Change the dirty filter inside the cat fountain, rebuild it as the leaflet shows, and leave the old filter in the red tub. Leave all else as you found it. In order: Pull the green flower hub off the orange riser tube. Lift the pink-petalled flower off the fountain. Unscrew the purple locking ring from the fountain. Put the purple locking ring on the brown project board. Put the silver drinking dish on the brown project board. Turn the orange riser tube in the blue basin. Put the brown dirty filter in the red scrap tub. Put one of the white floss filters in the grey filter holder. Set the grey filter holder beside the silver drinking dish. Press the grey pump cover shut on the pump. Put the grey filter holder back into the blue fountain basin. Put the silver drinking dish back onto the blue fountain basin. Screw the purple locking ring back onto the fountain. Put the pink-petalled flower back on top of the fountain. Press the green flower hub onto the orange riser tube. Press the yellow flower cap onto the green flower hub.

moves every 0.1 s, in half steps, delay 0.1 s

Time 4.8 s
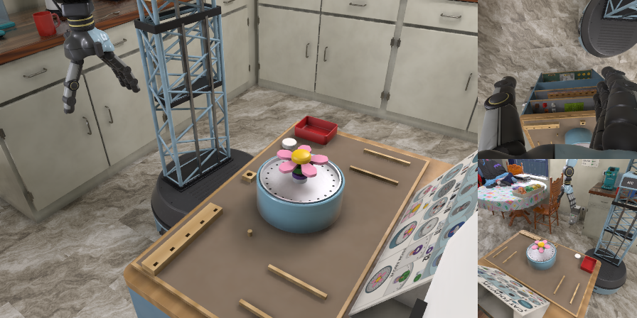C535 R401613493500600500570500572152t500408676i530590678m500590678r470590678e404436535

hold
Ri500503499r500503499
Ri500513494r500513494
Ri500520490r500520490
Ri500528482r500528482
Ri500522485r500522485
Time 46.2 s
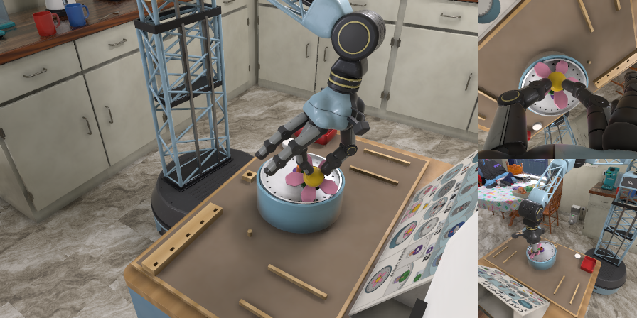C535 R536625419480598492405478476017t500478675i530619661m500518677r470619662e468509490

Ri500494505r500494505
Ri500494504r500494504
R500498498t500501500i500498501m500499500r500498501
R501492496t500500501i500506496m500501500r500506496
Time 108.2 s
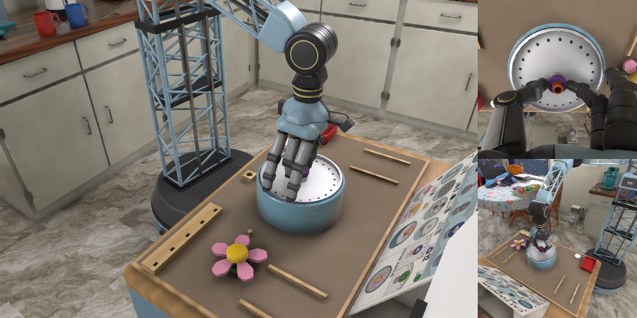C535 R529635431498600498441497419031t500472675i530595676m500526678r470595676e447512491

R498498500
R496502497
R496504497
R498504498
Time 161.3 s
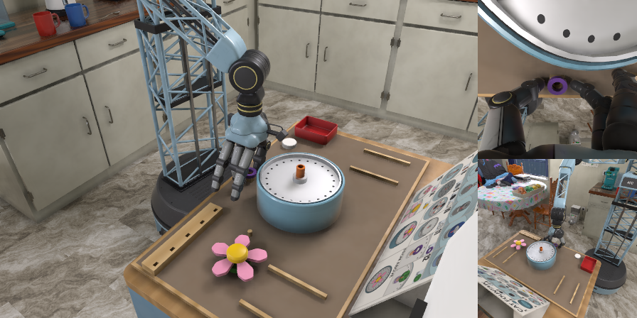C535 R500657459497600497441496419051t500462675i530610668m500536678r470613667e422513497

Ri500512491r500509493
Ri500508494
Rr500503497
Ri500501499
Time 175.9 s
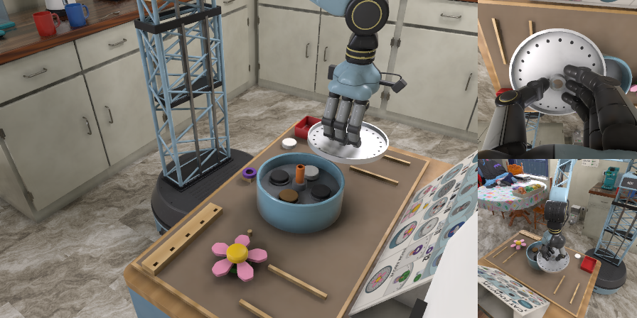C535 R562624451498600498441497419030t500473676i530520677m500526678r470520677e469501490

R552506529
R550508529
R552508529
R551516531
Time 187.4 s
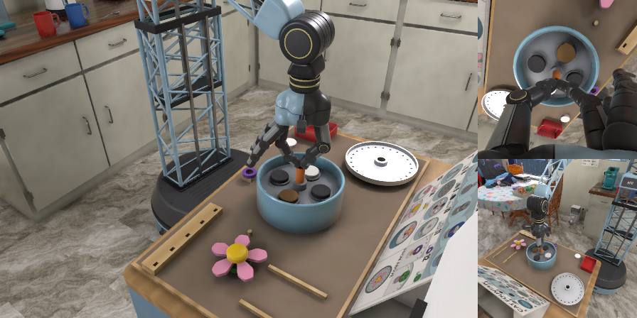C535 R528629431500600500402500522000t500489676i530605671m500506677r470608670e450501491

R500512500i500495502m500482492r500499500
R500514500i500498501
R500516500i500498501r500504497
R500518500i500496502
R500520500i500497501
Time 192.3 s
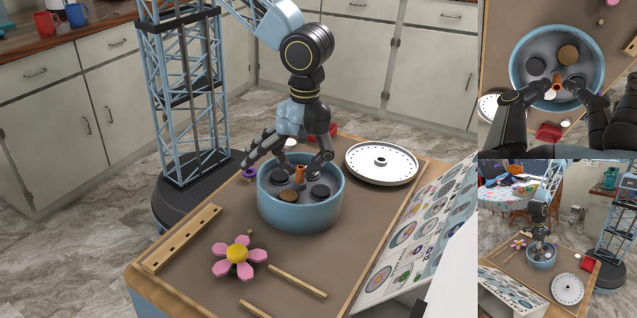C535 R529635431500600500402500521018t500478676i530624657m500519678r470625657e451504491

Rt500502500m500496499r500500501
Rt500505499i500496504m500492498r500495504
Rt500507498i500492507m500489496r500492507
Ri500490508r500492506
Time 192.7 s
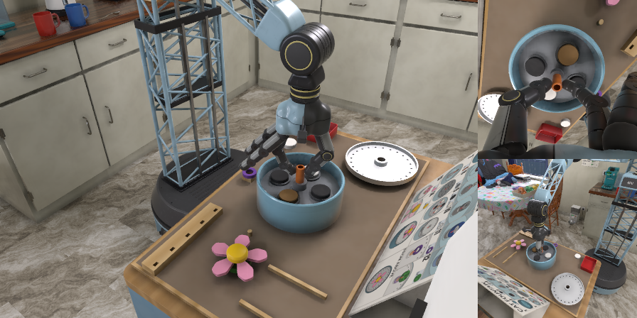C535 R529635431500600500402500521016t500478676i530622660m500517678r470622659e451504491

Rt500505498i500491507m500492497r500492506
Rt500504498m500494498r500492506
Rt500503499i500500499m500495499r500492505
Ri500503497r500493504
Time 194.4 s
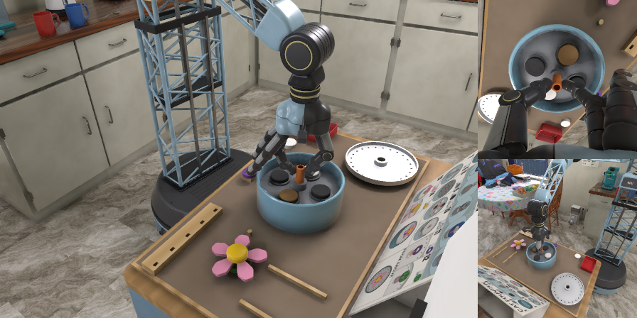C535 R529635431500600500402500521015t500479676i530606671m500517678r470606671e451504491

Rr500493504
hold
hold
Ri500504497r500498501
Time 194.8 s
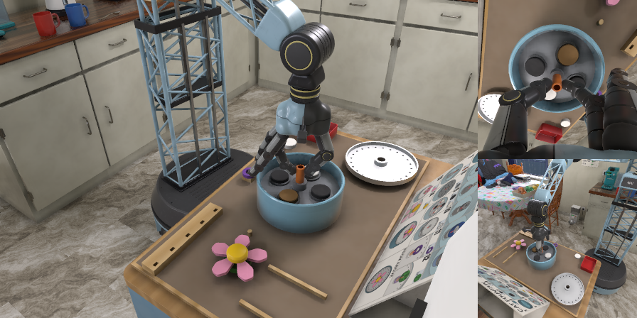C535 R529635431500600500402500521015t500479676i530603674m500517678r470598675e451504491

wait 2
R502498500
hold
R500496500
hold
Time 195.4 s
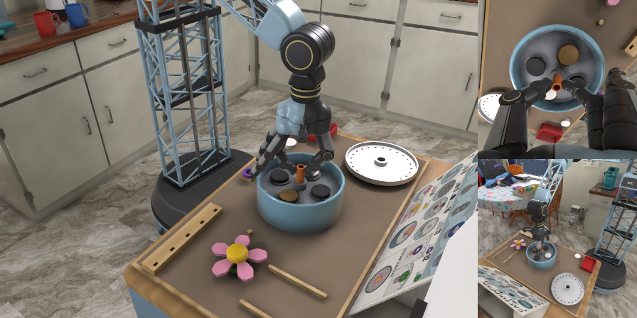C535 R529634431500600500402500521015t500479676i530602674m500517678r470598675e451504491

hold
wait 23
R502498500
hold
hold
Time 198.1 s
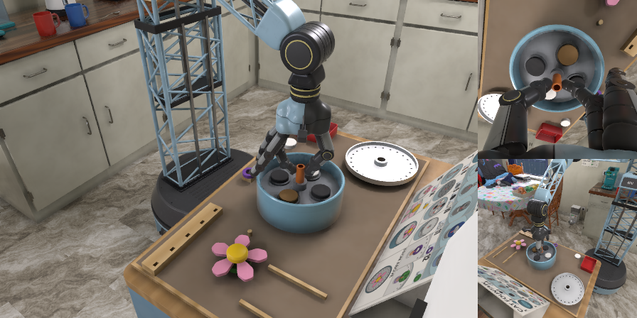C535 R529634431500600500402500521015t500479676i530602674m500517678r470598675e451504491

hold
Rt500511496i500507495m500484494r500500499
R500502502t500515494m500478491
Ri500507496m500478490r500499500
Rt500515494i500506496m500477490r500498501
hold
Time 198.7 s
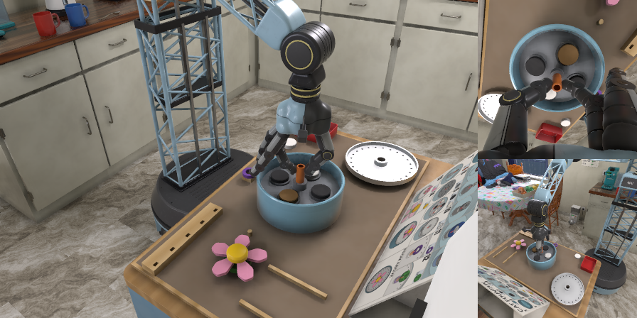C535 R529634431500600500402500521014t500480675i530604673m500517678r470597675e451504491

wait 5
R500500500
hold
hold
hold
R500500500
hold
hold
hold
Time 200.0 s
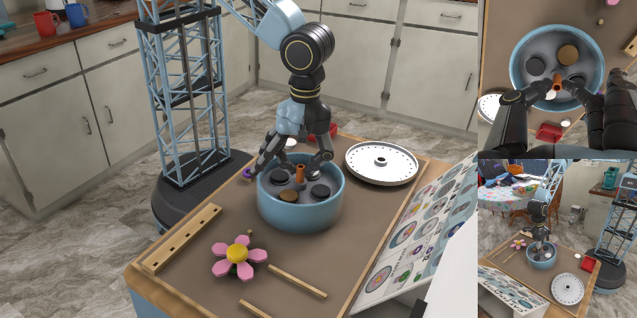C535 R529635431500600500402500521014t500480675i530603673m500516678r470595676e451504491

hold
hold
R500502500
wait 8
R502502500
hold
hold
hold
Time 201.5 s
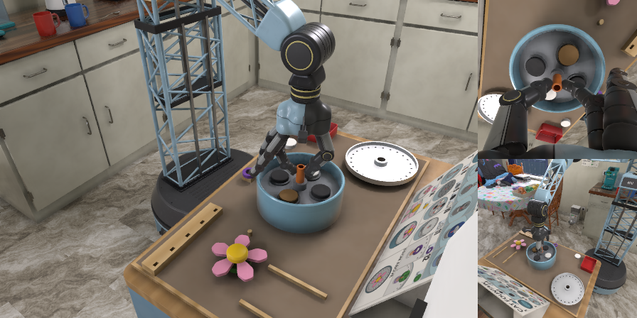C535 R529635431500600500402500521013t500480675i530603673m500517678r470595676e451504491

hold
hold
hold
hold
hold
R500504500
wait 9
R500504502
hold
hold
hold
hold
hold
hold
R500504500
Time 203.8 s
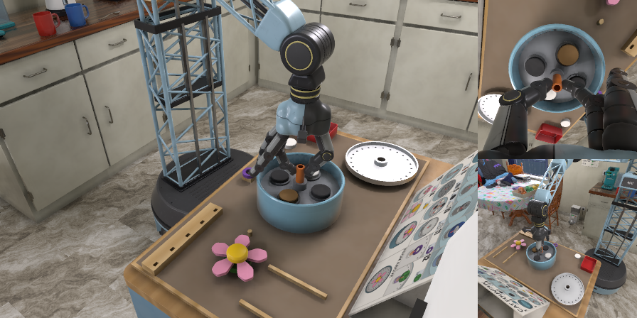C535 R529635431500600500402500521013t500480675i530603673m500517678r470595676e451504491

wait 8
R500506500
hold
R502506500
hold
hold
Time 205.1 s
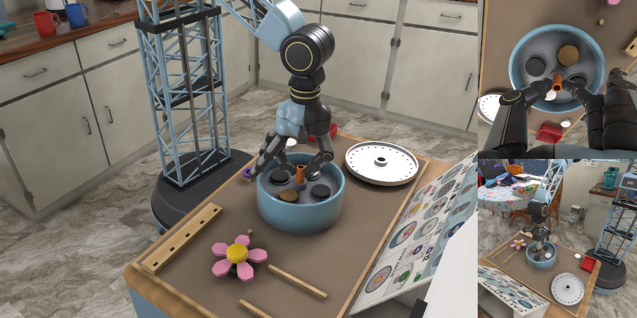C535 R529635431500600500402500521013t500480675i530603673m500517678r470595676e451505491

hold
hold
hold
hold
R500506500
hold
hold
hold
hold
hold
hold
hold
hold
R500508500
hold
hold
hold
hold
hold
hold
hold
hold
hold
R500506502
R500504502
R500504500
R500502500
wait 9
R500500500
hold
hold
hold
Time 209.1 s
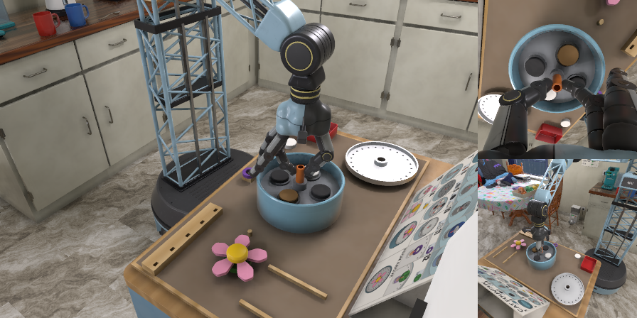C535 R529635431500600500402500521013t500480675i530603673m500516678r470595676e451505491

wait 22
R500498500
hold
hold
hold
hold
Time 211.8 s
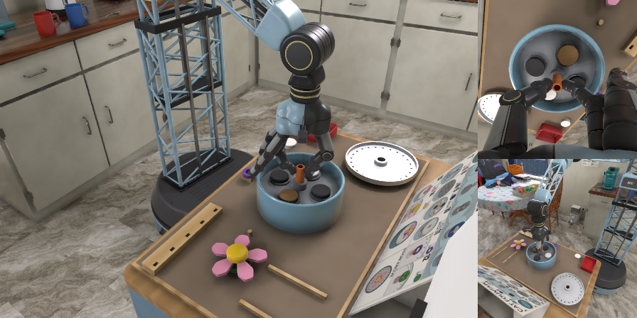C535 R529635431500600500402500521013t500480675i530603673m500517678r470595676e451504491

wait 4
R500502500t500520491m500470485
R500504500t500522490m500468484
Rm500467484
R502506500
hold
R502508502
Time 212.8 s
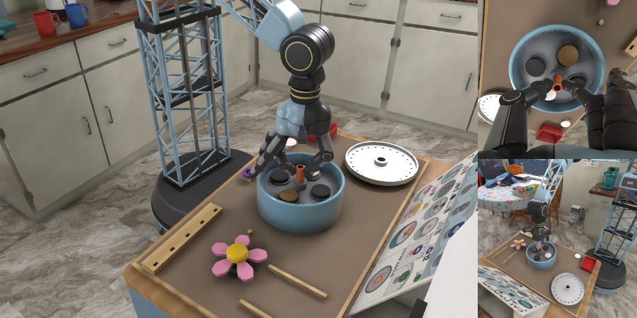C535 R529635431500600500402500521013t500481675i530603673m500516678r470595676e451505491

hold
R500508500
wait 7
R500508502500506500500
R500508502500512500500
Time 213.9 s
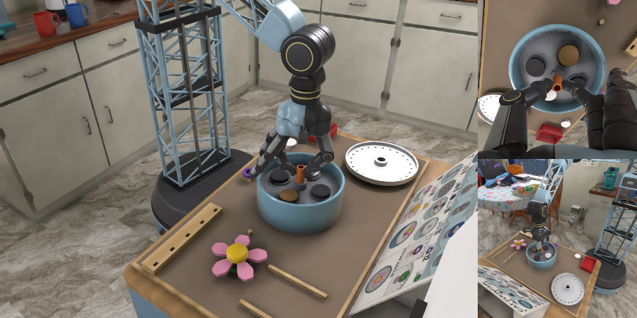C535 R529635431500600500402500521013t500481675i530603673m500517678r470595676e452505491

R500508500500514500500
R500508500500514498500
R500508502500516498500
R500508502500516500500
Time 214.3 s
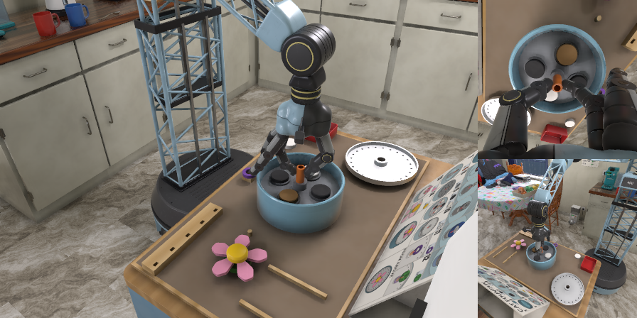C535 R529635431500600500405500530013t500481675i530603673m500517678r470595676e452504491

R500508500500516500500
R500508500500516500500
R500508502500516500500
R500508502500514500500
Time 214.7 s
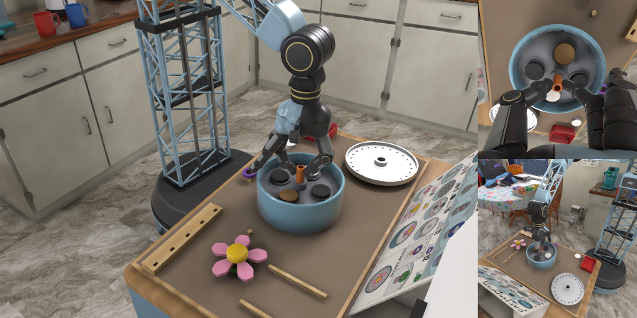C535 R529635431500600500409500541013t500481675i530603673m500517678r470595676e452504491

R500508502500516500500
R500508500500516500500
R500508500500516500500
R500508500500516498500
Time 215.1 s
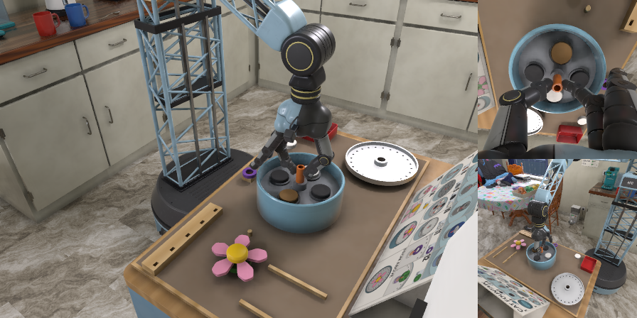C535 R529635431499600499413500550013t500481675i530603673m500517678r470595676e453503491

R500508502500516498500
R500508502500516500500
R500508500500516500500
R500508500500514500500
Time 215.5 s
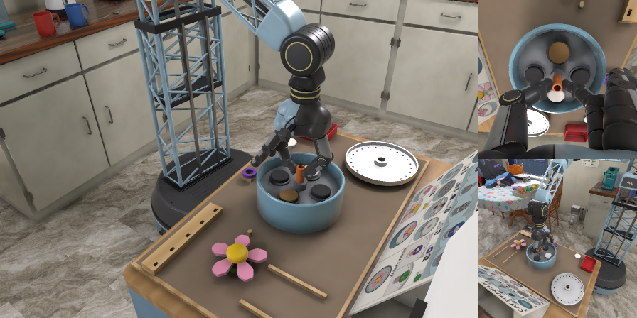C535 R529635431500600499419500559013t500481675i530603673m500517678r470595676e453502491

hold
R500508500500504500500
hold
hold
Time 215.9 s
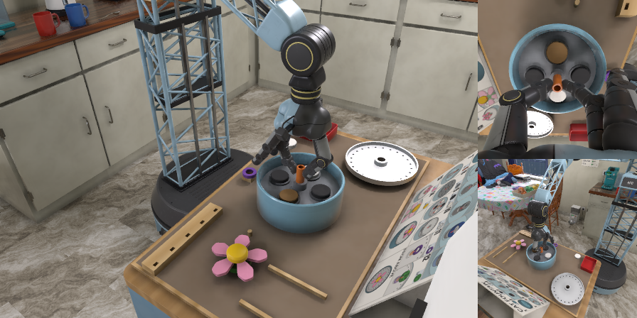C535 R529635431499600500422500563013t500481675i530603673m500517678r470595676e454502491

hold
hold
hold
R498508502
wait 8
R498510502
R498512502
hold
hold
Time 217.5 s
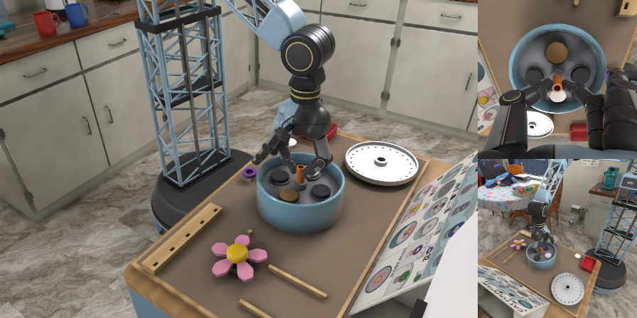C535 R529636431500600499422500563013t500481675i530603673m500516678r470595676e453502491

hold
hold
hold
hold
hold
R498512502
R497514504
hold
R498514502
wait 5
R498512502
R498510502
R498508502
R498506502
R498504502
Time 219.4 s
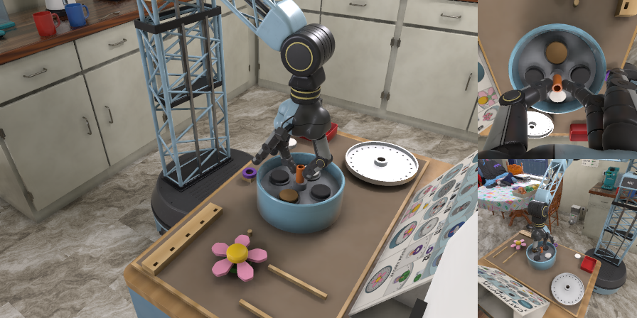C535 R529635431500600499422500563013t500481675i530603673m500516678r470595676e453502491

R498502502
R500502500
R500500500
hold
Rt500521491m500466483
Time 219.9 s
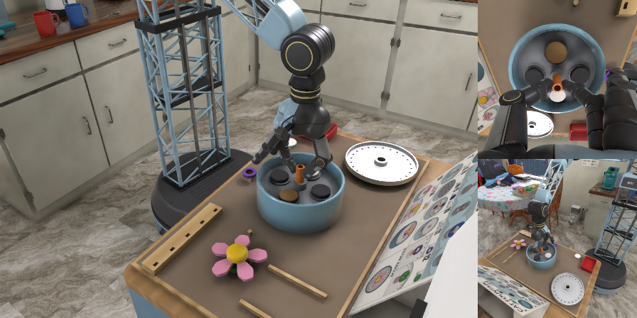C535 R529635431499600500422500563013t500481675i530603673m500517678r470595676e453502491

hold
hold
hold
hold
hold
R500500500
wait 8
R500498500
hold
hold
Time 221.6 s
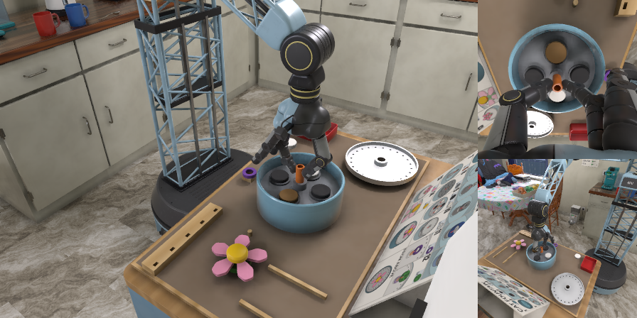C535 R529635431500600500422500563013t500481675i530603673m500517678r470595676e453501491

R502500500
hold
hold
hold
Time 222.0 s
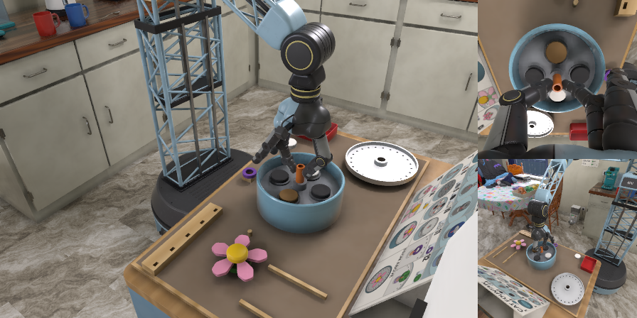C535 R529635431499600500422500563013t500481675i530603673m500517678r470595676e453502491

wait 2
Rt500511496i500503499m500482493
Rt500501500i500501500m500499500
Rt500499500m500501500
hold
Rt500499499m500500499
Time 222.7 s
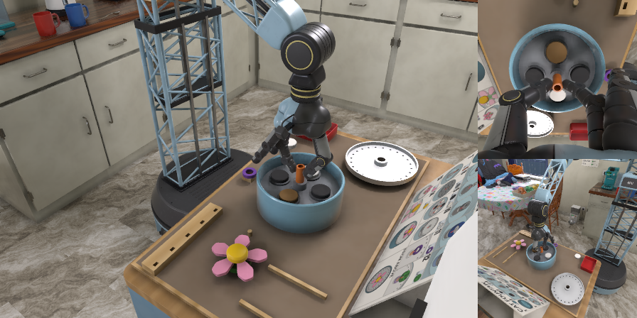C535 R529635431500600500422500563017t500479675i530603674m500519678r470595676e453501491

Ri500502499m500501500r500502499
Rt500495500i500505497m500505500r500505497
Rt500493501i500509494m500507500r500516491
Ri500515489r500520488
Rt500497501i500511492m500503500r500519488
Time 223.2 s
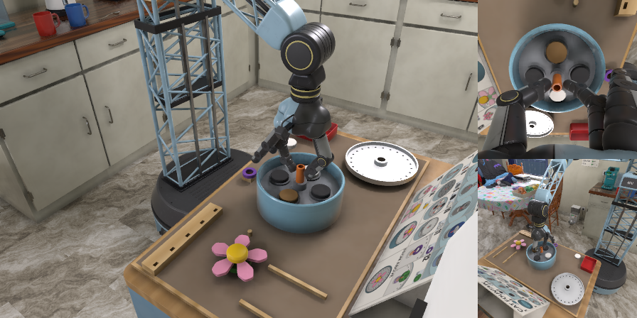C535 R529635431500600500422500563027t500474675i530608670m500524678r470604671e453502491

Ri500507495r500512491
Rt500501500i500505496r500509493
Rt500501500i500505495r500507495
Ri500506495
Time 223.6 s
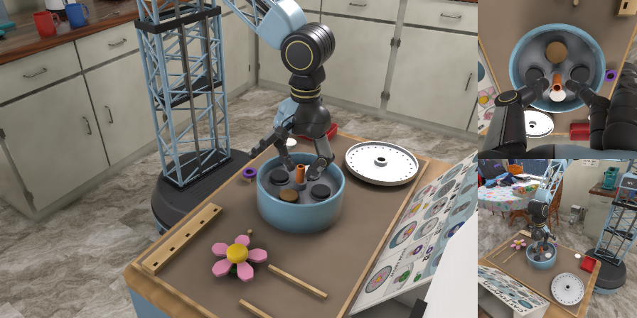C535 R529635431500600500422500563030t500472676i530617663m500526678r470621660e453502491

Ri500507494
R500496500500496500500
R500492500500490500500
R498488500500484500500
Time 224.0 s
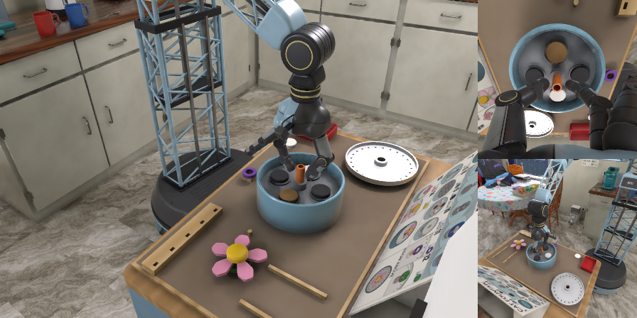C535 R529634431500600500421500561030t500473676i530624657m500526678r470624657e453501491

R500486500500480500500
R500484498500478500500
R500484500502476500500
R498484500502474500500t500501500m500499500
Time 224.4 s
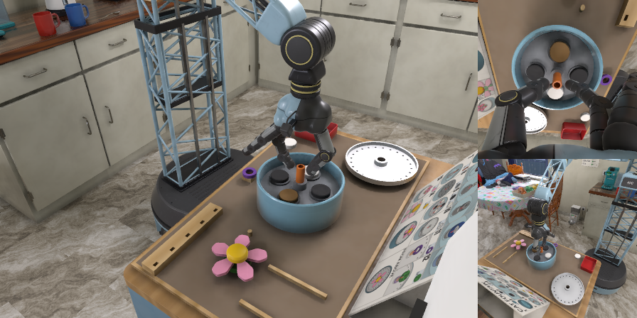C535 R529631431500600499413500550030t500473676i530625657m500526678r470624657e452500491

R500486500500474500500t500504499i500499501m500493498r500499501
R500486500500474500500t500502500i500500499m500499500r500500499
R500488500500476500500t500504500m500496500
R500490500500478500500t500504500i500501499m500497501
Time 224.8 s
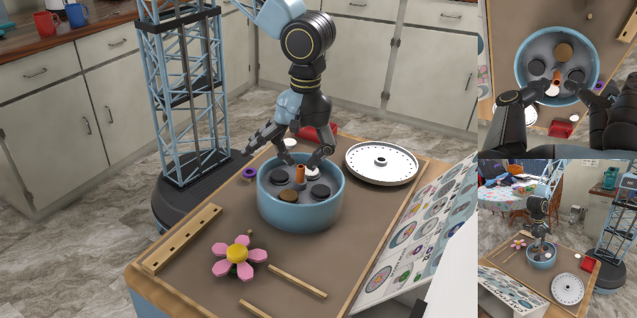C535 R529629431500600500405500533024t500475676i530623659m500522677r470623659e450499491

R500492500500482500500t500505500
R500494502500488500500t500505500m500495500
R498498502500494500500t500501500m500498499
Rt500506498i500500499m500489496r500503497
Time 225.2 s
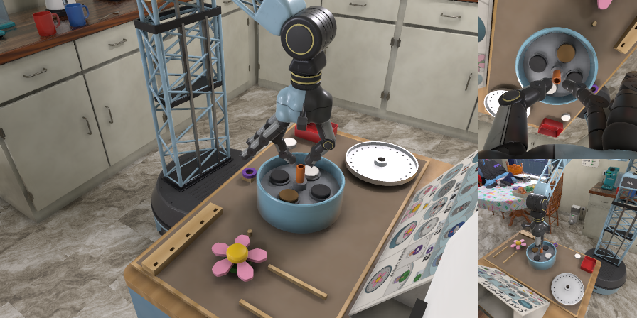C535 R529627431500600500402500522015t500480676i530623659m500518678r470619662e450499491

R500500500t500501500i500502498m500499500r500505495
Rt500504499i500502498m500496499r500505496
Rt500499501m500504502r500506494
Rt500502501i500504496m500499501
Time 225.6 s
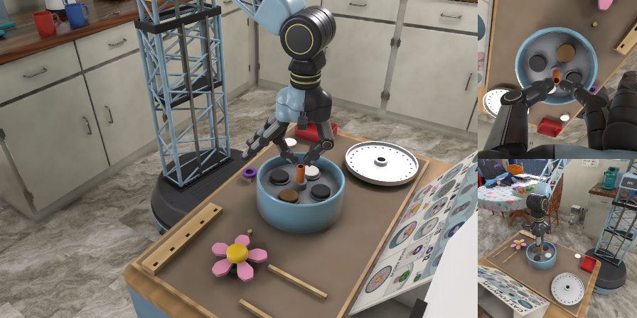C535 R529627431500600500402500521008t500483675i530621661m500514677r470620661e450499491

Rt500503501m500498501
hold
Rt500505500m500496500
Rt500505500m500496500
